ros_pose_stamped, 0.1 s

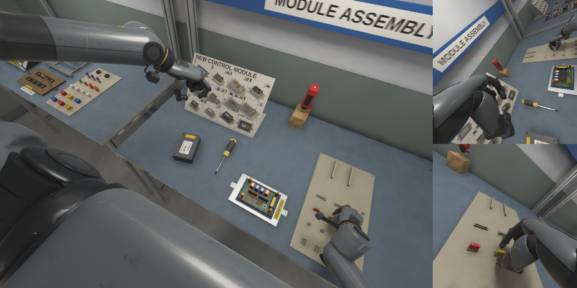R 485 -276 890, 13 1 -99, 92 -38 12, 7, tips 17 30 124, 25 63 125, 6 44 75, -13 40 67. L 488 329 1224, 0 0 -100, -76 65 0, 16, tips 18 -24 108, 26 -69 109, 6 -44 75, -13 -40 67. Base. Head 29 56. Camera 113 35 1650, 49 27 -83, 48 -88 0
right_pose: {position: {x: 0.4852, y: -0.2762, z: 0.8901}, orientation: {x: 0.827, y: 0.557, z: 0.058, w: 0.034}}
right_gripper: {position: 0.0066}
right_thumb: {thumb_x: 0.0170, thumb_y: 0.0301, thumb_z: 0.1237}
right_index: {index_x: 0.0249, index_y: 0.0625, index_z: 0.1247}
right_middle: {middle_x: 0.0056, middle_y: 0.0439, middle_z: 0.0750}
right_ring: {ring_x: -0.0131, ring_y: 0.0404, ring_z: 0.0668}
left_pose: {position: {x: 0.4877, y: 0.3288, z: 1.2244}, orientation: {x: 0.421, y: -0.907, z: 0.000, w: 0.002}}
left_gripper: {position: 0.0164}
left_thumb: {thumb_x: 0.0177, thumb_y: -0.0237, thumb_z: 0.1077}
left_index: {index_x: 0.0260, index_y: -0.0692, index_z: 0.1092}
left_middle: {middle_x: 0.0056, middle_y: -0.0439, middle_z: 0.0747}
left_ring: {ring_x: -0.0131, ring_y: -0.0403, ring_z: 0.0669}
base: {forward: 0.0000, left: 0.0000, turn_left: 0.000}
head: {pan: 0.505, tilt: 0.973}

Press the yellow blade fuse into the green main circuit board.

right_pose: {position: {x: 0.4851, y: -0.2766, z: 0.8904}, orientation: {x: 0.828, y: 0.557, z: 0.058, w: 0.034}}
right_gripper: {position: 0.0017}
right_thumb: {thumb_x: 0.0170, thumb_y: 0.0351, thumb_z: 0.1237}
right_index: {index_x: 0.0249, index_y: 0.0595, index_z: 0.1247}
right_middle: {middle_x: 0.0056, middle_y: 0.0440, middle_z: 0.0753}
right_ring: {ring_x: -0.0131, ring_y: 0.0404, ring_z: 0.0670}
left_pose: {position: {x: 0.4876, y: 0.3288, z: 1.2244}, orientation: {x: 0.421, y: -0.907, z: 0.001, w: 0.002}}
left_gripper: {position: 0.0165}
left_thumb: {thumb_x: 0.0178, thumb_y: -0.0233, thumb_z: 0.1077}
left_index: {index_x: 0.0256, index_y: -0.0686, index_z: 0.1096}
left_middle: {middle_x: 0.0056, middle_y: -0.0439, middle_z: 0.0748}
left_ring: {ring_x: -0.0131, ring_y: -0.0402, ring_z: 0.0670}
head: {pan: 0.503, tilt: 0.972}
